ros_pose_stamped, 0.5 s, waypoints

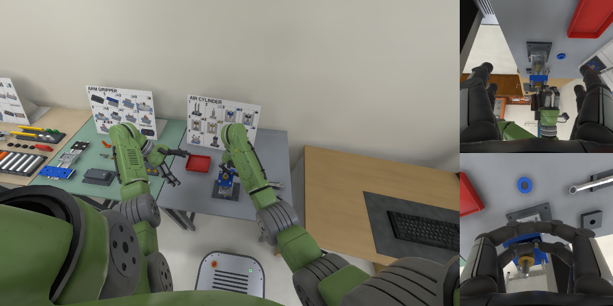R 499 53 149, 0 0 -100, -26 -97 0, 0, tips 18 -6 128, 18 4 129, -18 11 131, -18 -12 131. L 449 280 202, 0 -64 -76, 100 0 0, 126, tips 18 74 147, 18 -74 147, -18 -74 147, -18 74 147. Base. Camera 105 11 840, 58 8 -81, 14 -99 0
right_pose: {position: {x: 0.4993, y: 0.0531, z: 0.1491}, orientation: {x: 0.992, y: -0.129, z: 0.000, w: 0.001}}
right_gripper: {position: 0.0000}
right_thumb: {thumb_x: 0.0184, thumb_y: -0.0065, thumb_z: 0.1285}
right_index: {index_x: 0.0184, index_y: 0.0037, index_z: 0.1287}
right_middle: {middle_x: -0.0184, middle_y: 0.0114, middle_z: 0.1307}
right_ring: {ring_x: -0.0184, ring_y: -0.0121, ring_z: 0.1305}
left_pose: {position: {x: 0.4490, y: 0.2804, z: 0.2017}, orientation: {x: 0.665, y: 0.663, z: -0.244, w: 0.242}}
left_gripper: {position: 0.1261}
left_thumb: {thumb_x: 0.0184, thumb_y: 0.0740, thumb_z: 0.1466}
left_index: {index_x: 0.0184, index_y: -0.0741, index_z: 0.1465}
left_middle: {middle_x: -0.0184, middle_y: -0.0741, middle_z: 0.1465}
left_ring: {ring_x: -0.0184, ring_y: 0.0741, ring_z: 0.1465}
base: {forward: 0.0000, left: 0.0000, turn_left: 0.000}

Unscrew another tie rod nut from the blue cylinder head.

right_pose: {position: {x: 0.4999, y: 0.0541, z: 0.1490}, orientation: {x: 0.991, y: -0.133, z: 0.000, w: 0.000}}
right_gripper: {position: 0.0154}
right_thumb: {thumb_x: 0.0184, thumb_y: -0.0159, thumb_z: 0.1307}
right_index: {index_x: 0.0184, index_y: 0.0158, index_z: 0.1310}
right_middle: {middle_x: -0.0184, middle_y: 0.0160, middle_z: 0.1306}
right_ring: {ring_x: -0.0184, ring_y: -0.0155, ring_z: 0.1305}
left_pose: {position: {x: 0.4494, y: 0.2810, z: 0.2013}, orientation: {x: 0.665, y: 0.663, z: -0.244, w: 0.242}}
base: {forward: 0.0000, left: 0.0001, turn_left: 0.000}
